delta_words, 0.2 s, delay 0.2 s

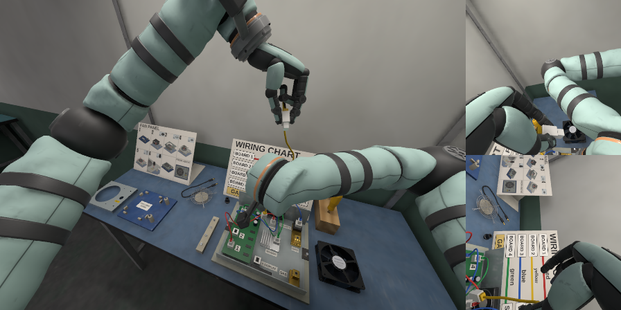R 80 318 295, 36 90 25, -38 -11 92, 34, tips 12 7 104, 13 71 106, 5 37 62. L 90 95 250, 7 94 -34, -98 0 -20, 0, tips 8 -29 104, 15 -46 105, 5 -38 53. Base. Camera 644, 0 57 82, 100 0 0

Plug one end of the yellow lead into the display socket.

R right 4 down 79 away 7 cw 11 tipleft 3 close 1t500500500i500501500m500500500 L right 0t508473488i504524487m500501500 B500500500
